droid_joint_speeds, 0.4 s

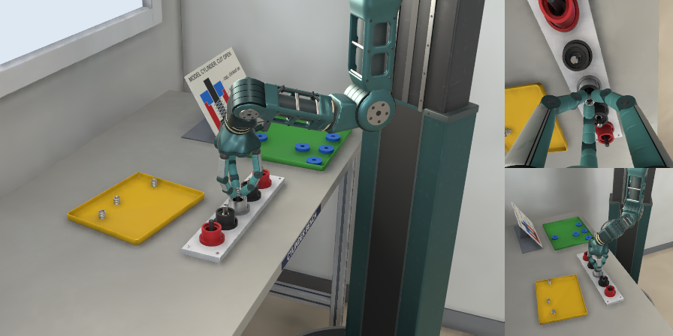R joints 19 -10 117 -41 -103 -102, 280 -143 887, -1 0 -100, 31 95 0, 9, tips 0 -12 152, 11 6 153, -12 7 152. Torso joints 781. Base. Camera 1043 892 1576, -55 -71 -45, -79 61 1

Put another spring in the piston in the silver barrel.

[0.00, 0.00, -0.05, 0.01, 0.04, 0.04, 1.00, 0.000, -0.003, 0.001, 0.000, 0.004, -0.001, 0.000, 0.000, 0.000, 0.000, 0.000, 0.000, 0.000]
